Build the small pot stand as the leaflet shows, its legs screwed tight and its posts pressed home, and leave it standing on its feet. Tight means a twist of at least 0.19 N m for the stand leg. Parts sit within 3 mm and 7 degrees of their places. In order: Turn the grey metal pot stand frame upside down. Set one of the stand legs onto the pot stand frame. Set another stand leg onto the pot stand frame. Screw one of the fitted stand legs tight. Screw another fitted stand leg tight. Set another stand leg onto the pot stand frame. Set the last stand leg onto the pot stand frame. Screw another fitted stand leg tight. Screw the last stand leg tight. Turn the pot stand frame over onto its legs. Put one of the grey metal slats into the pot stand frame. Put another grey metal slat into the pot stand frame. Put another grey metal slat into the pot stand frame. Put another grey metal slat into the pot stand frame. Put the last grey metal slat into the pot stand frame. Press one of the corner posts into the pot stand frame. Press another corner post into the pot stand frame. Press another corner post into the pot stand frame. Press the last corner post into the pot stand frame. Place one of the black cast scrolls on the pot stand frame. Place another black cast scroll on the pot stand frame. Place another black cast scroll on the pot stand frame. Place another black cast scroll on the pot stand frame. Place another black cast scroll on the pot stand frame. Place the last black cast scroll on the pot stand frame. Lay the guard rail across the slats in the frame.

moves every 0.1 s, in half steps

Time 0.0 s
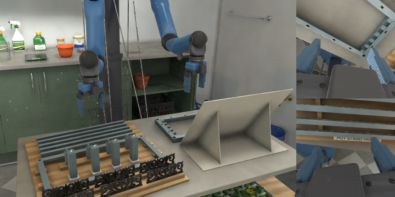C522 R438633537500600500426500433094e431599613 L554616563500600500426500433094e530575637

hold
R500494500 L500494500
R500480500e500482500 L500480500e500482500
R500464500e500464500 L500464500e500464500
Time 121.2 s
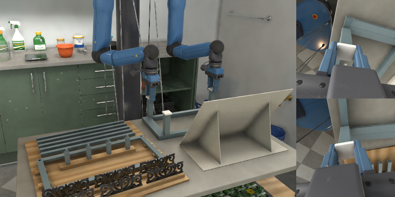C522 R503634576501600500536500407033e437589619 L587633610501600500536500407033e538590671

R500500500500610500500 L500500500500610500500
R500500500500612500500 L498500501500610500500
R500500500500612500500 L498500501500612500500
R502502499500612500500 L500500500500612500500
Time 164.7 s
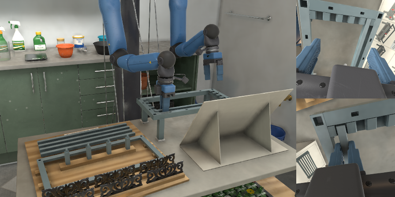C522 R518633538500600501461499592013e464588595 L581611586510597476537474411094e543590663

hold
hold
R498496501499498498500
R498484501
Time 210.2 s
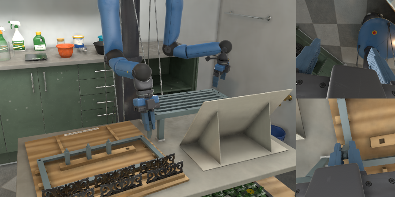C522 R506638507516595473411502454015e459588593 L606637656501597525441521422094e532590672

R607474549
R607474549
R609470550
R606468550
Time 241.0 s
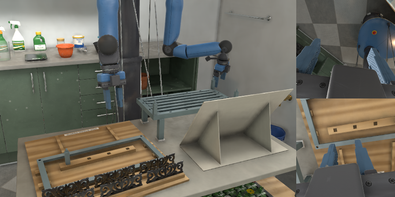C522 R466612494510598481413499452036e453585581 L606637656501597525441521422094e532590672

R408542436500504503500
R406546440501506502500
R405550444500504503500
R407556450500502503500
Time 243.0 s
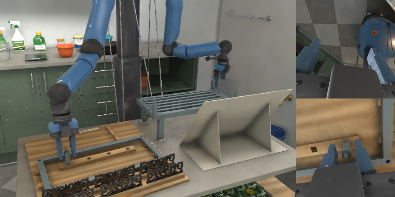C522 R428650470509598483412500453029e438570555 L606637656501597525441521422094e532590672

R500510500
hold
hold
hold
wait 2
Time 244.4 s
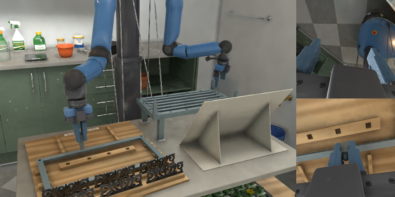C522 R441639485507599486411500455015e445582573 L606637656501597525441521422094e532590672

R567472600504502502500
R563472598503502503500
R560470598
R561468600500500503500
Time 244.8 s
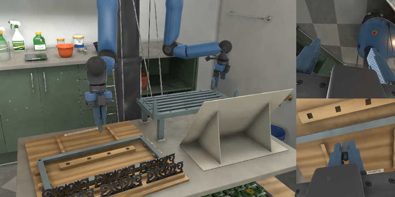C522 R455632507505599487410499456015e450589593 L606637656501597525441521422094e532590672

R561466600498500501500
R563466598497502500500
R562468597497502500500
R560470598497502500500
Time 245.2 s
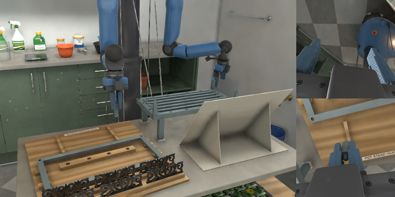C522 R468625529503599484410496457015e449590613 L606637656501597525441521422094e532590672

R561472600499502498500
R563472601499502496500
R562474604501504494500
R558480602501504494500
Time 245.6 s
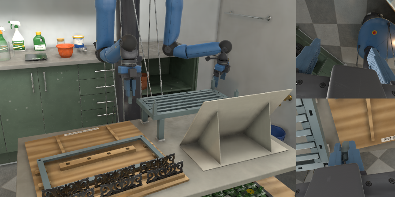C522 R482618551505598482409497459015e440588626 L606637656501597525441521422094e532590672

R549490584501504494500
R536500563
R523506538502502496500
R511508517
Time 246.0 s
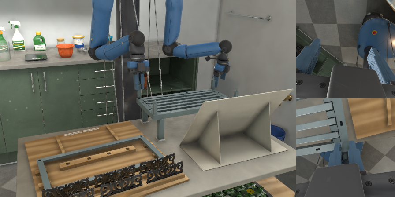C522 R490617566507598482408499461015e431587628 L606637656501597525441521422094e532590672

R504508505
hold
hold
hold
R498500501
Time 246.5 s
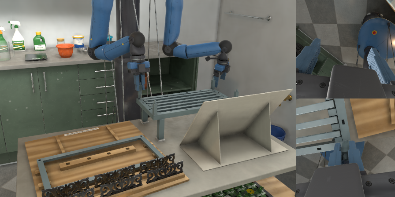C522 R491619566508598482408500461015e430587628 L606637656501597525441521422094e532590672

R497502505
R495504507
R497504505
R498504504
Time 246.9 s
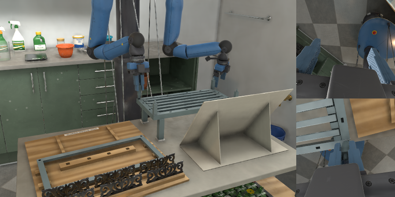C522 R490619568508598482408500461015e429586629 L606637656501597525441521422094e532590672

R498504504
R498506501
R500506500
R500506500
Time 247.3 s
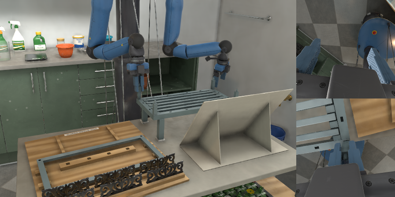C522 R490621568507598482408500461015e428586630 L606637656501597525441521422094e532590672

R498508501
R498510501
R500510503
R500510503
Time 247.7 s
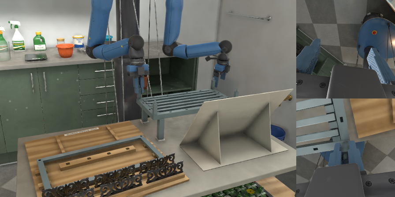C522 R490623568508598482408500461015e427585630 L606637656501597525441521422094e532590672

R500510503
R498508501
R498508501
R498508501
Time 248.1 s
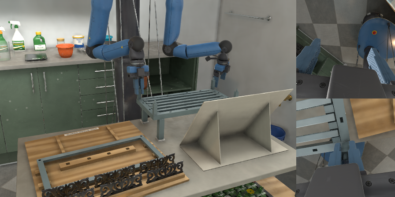C522 R490624568507598482408500461015e427585630 L606637656501597525441521422094e532590672

hold
hold
R500500500500500500500
hold
L500498500
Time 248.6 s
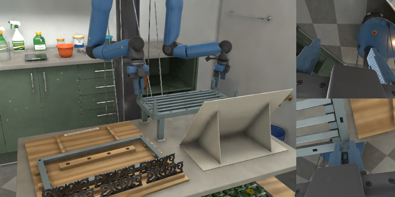C522 R490624568507598482408500461015e427585630 L606637656501597525441521422094e532590672

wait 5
R498502501500500500521
R500504503
hold
hold
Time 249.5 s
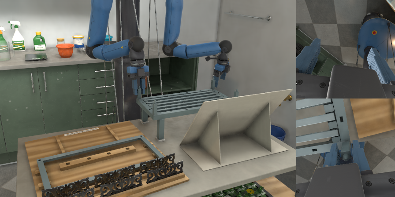C522 R490624568507598482408500461035e427585630 L606637656501597525441521422094e532590672

R498498501500498500500
R498492501
R498480501500500500500
R497466503
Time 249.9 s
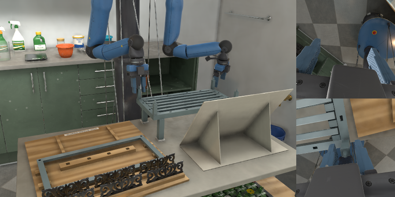C522 R489621569507598482408500461036e427585630 L606637656501597525441521422094e532590672

R492450491497502500500
R487440475494502499492
R474440446490502498500
R461444424486504499500
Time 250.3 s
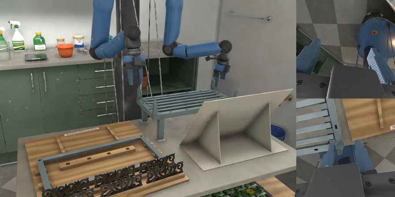C522 R485609560509597476407499462030e432587629 L606637656501597525441521422094e532590672

R446450410484504503500
R434456404484504506500
R422464409485504510500
R413472416487504513500
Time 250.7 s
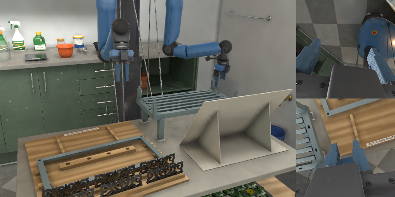C522 R469600540504594466407491465028e444589624 L606637656501597525441521422094e532590672

R402478422491502515500
R395482429494500515500
R390488438498500517500
R387494445502500519500
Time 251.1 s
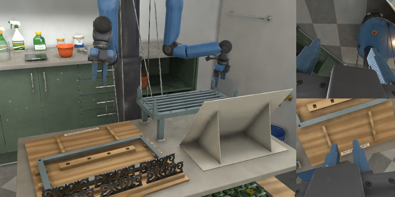C522 R446596525494593464408480465028e449590612 L606637656501597525441521422094e532590672

R387504448507498518500
R388512449511496517500
R387518453517494514500
R385522460520494512500
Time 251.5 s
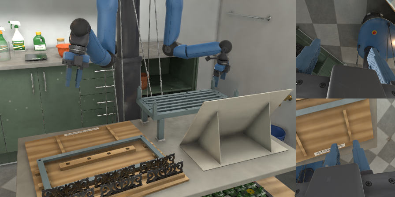C522 R424598516486595471412475460028e446589597 L606637656501597525441521422094e532590672

R384524463520492509500
R386526462524492507500
R387528463526492507500
R388528465526492507500
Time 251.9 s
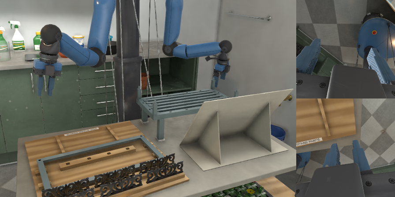C522 R396605507482598490416479449028e437584580 L606637656501597525441521422094e532590672

R388524465524494507500
R387516466521496506500
R390506466515498511500
R398498467510500515500
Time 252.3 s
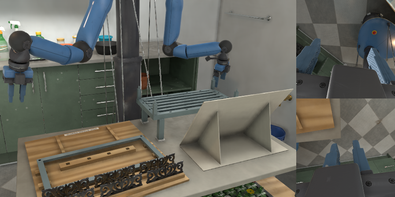C522 R371608499476597504419482445028e424574566 L606637656501597525441521422094e532590672

R424494477503500513500
R452494485500502510500
R476496493
hold
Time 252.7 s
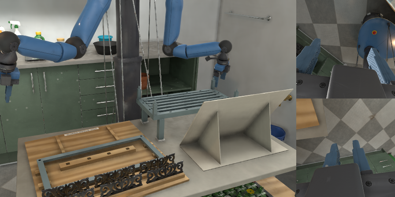C522 R362607496471595505419478446028e419569560 L606637656501597525441521422094e532590672

hold
hold
hold
hold
B499499502
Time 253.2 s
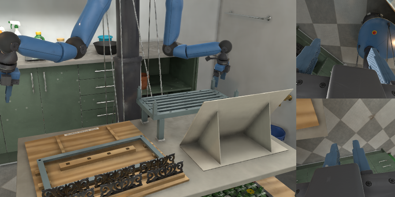C522 R362607496470595505419478445028e419569560 L606637656501597525441521422094e532590672

B497498507
B494496514
R498500501 B491493521
B487490528
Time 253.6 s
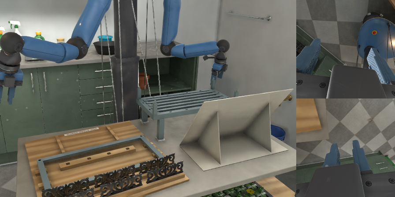C522 R367607491470595504422478441028e420569559 L603637664500597525445521419094e528590675

B484488535
B481486541
B479484548
B477482554
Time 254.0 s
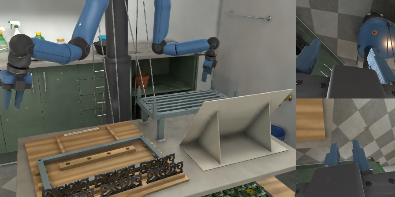C522 R380607481470595499431478431028e423569555 L590637683496597525456521413094e516590684

B475480559
B472478564
B470476569
B469475572
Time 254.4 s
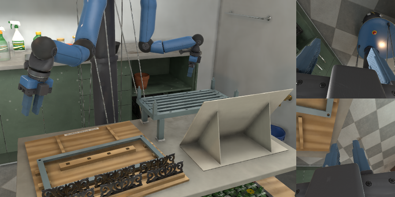C522 R403607468471595493446478419028e430569550 L567637709491597524475521405094e495590694

B468474575
B467473578
B466472580
B465471581
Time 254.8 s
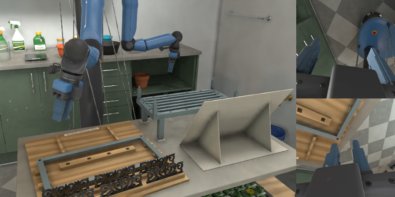C522 R432607459473595486468478408028e439569545 L533637733486597521499521402094e467590701

B465471581
B465471581
B466472581
B466472580
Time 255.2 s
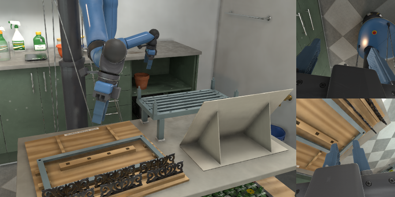C522 R464607458478595480492478403028e449569542 L492637748481597516523521405094e437590701

B467473577
B468474574
B470476571
B471477567
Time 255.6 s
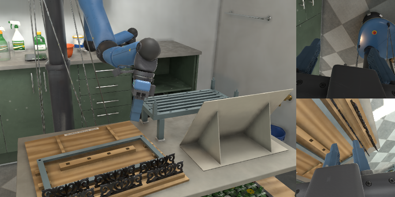C522 R492607463483595476514478403028e458569542 L454637752478597512544521413094e411590694

B473478563
B475480558
B477482553
B480485547
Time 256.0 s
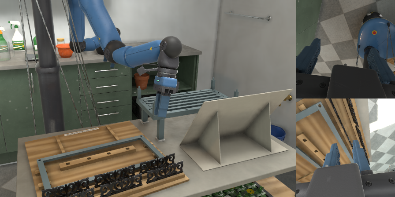C522 R513607471487595473531478407028e466569543 L425637749476597508559521422094e391590684

B483487540
B485489533
B488491527
B491494520
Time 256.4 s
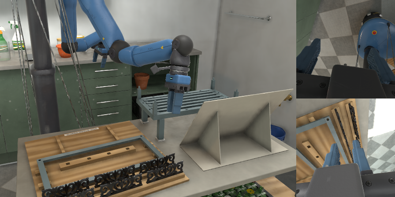C522 R523607478490595472540478411028e470569545 L409637746476597506566521428094e381590677

B494496512
B498498505
hold
hold
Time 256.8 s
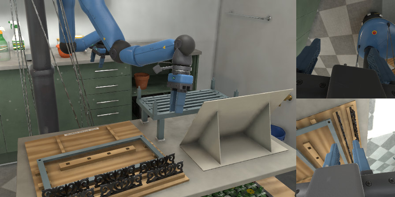C522 R525607479490595472541478411028e471569545 L407637745475597505567521429094e379590675

hold
hold
hold
R484494487501500502500
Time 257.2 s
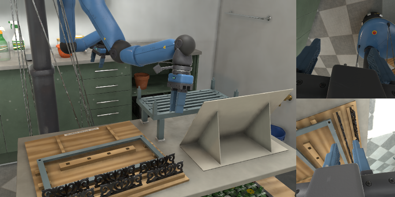C522 R525607479490595472541478411028e471569546 L407637745475597505567521429094e379590675

R467490473
R448482452501500504500
R428474438504498507500
R414468431505498509500
